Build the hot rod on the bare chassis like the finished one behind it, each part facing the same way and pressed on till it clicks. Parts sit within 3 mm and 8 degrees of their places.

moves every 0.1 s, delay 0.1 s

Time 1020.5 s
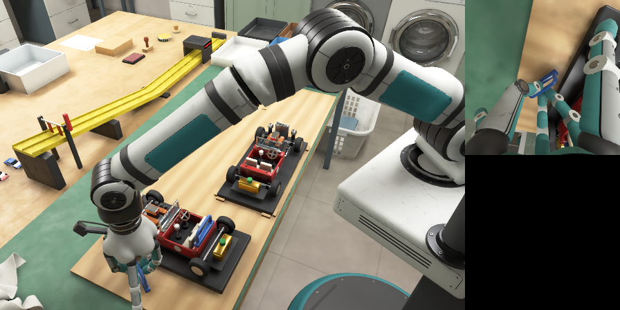C541 R448671356500600500588500548007t500488647i609465633m507508648r493509648l389464631e536559377

Rt500506497m496495497r503496497
Rt500513494i501500499m492490494r506493493l501500501
Rt500519489i498501501m489486490r509489489l504501503
R501498500t500518489i496501504m489486489r510487489l506502505
R501492500i496501503l506502505
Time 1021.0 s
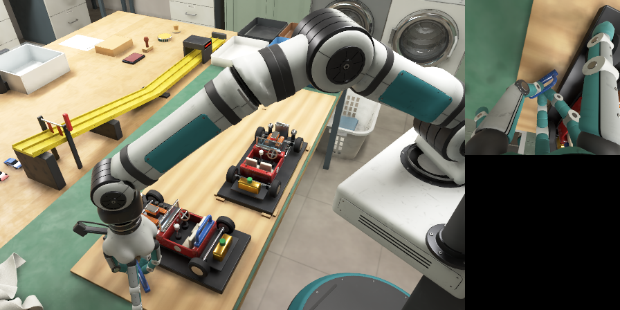C541 R448671356500600500588500548003t500490646i604466637m506507647r494508646l393465634e536559377

R501485500i497501502m489486489l506502505
R502476500i496501503r510488490l506502505
R503469501i495502503
R505460505500499500500
R509455510500498500500
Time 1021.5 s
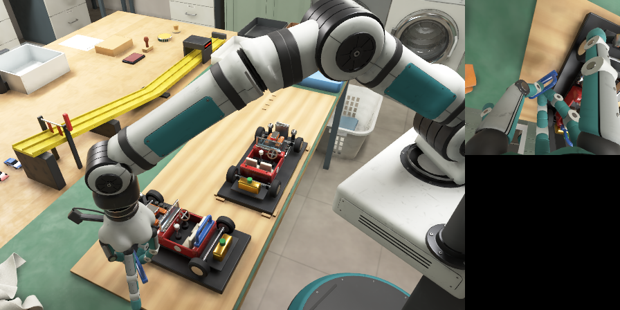C541 R449660356500600500587500548003t500490646i599468641m505507647r494508646l400467640e539554378

R518456519500495500500i496501502m489485489r509488491
R528462528500493500500i495501503
R536474536500491500500
R541486541500490500500i496501502m489485488r510489491
R542495543500490499500
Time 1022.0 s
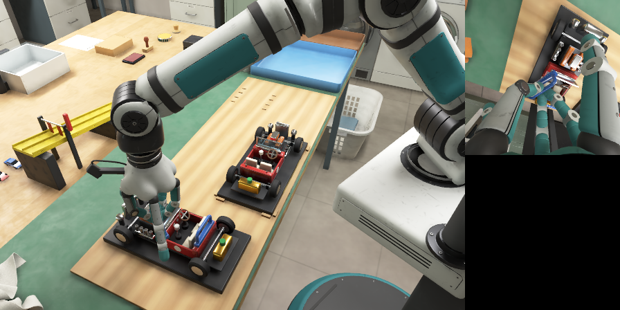C541 R464641373499600499580501560003t500490646i593470644m505507647r494507646l400467640e556535387

R542499543501490499500
R542500542501489500500
R542499542501489500500i498501500
R542498543501490500500
R542498543500490499500
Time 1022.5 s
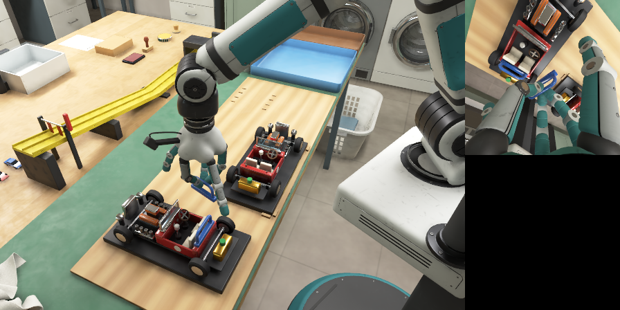C541 R484641394499600500568501574003t500490646i589471645m505507647r494507646l400467640e570526394

R542499543500490499500
R541499543501490500500
R541499543501490500500t499517489r509490492
R539501541501490499500
R532507534501492499500
